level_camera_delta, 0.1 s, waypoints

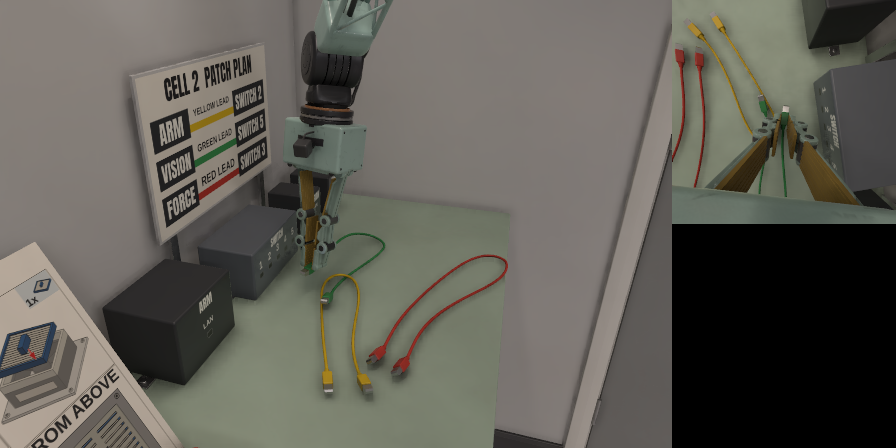R -41 456 829, -10 98 -15, -82 0 58, 13. Base. Camera 525, 0 43 90, 100 0 0

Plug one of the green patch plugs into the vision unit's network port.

R514496547500533500494 B500500500
